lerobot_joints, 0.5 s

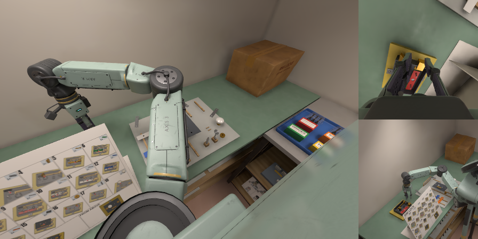R joints 36 103 -86 94 -71 96 -52, 715 119 102, -11 0 -99, -92 -38 10, 31. Torso joints 615. Base. Head -30 48. Camera 224 -40 543, 58 -34 -74, -50 -87 0
{"j1.pos": 35.5, "j2.pos": 103.4, "j3.pos": -86.0, "j4.pos": 94.3, "j5.pos": -70.6, "j6.pos": 95.9, "j7.pos": -52.1, "grip.pos": 26, "t1.pos": 615.3, "forward.pos": 0.0, "left.pos": 0.0, "turn_left.pos": 0.0, "pan.pos": -30.0, "tilt.pos": 47.9}

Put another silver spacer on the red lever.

{"j1.pos": 43.5, "j2.pos": 101.2, "j3.pos": -84.2, "j4.pos": 94.6, "j5.pos": -75.7, "j6.pos": 96.5, "j7.pos": -79.2, "grip.pos": 26, "t1.pos": 615.3, "forward.pos": -0.1, "left.pos": 0.0, "turn_left.pos": 0.0, "pan.pos": -30.0, "tilt.pos": 47.9}
